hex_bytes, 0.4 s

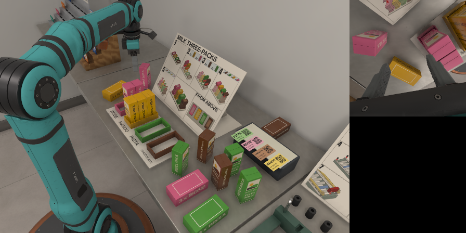R -168 521 970, 0 100 -1, 14 -1 -99, 66. Base. Camera 694, 0 64 77, 100 0 0

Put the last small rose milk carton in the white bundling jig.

8FC54984E8147FAB46667800800800
